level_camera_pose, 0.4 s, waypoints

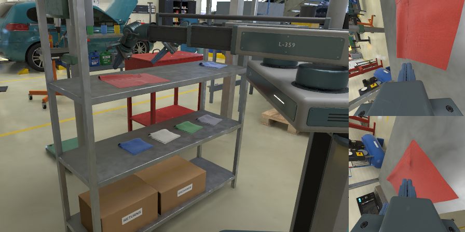R -101 238 1473, -72 69 8, 68 72 -15, 1. L -268 240 1311, -44 70 56, 50 71 -49, 0. Camera 1280, 1 34 94, 100 -3 0
R475559618428569508568572485001 L433560578456570556550571451000

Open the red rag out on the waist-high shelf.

R482557610425565489564576509000 L441557570448565555544576452000
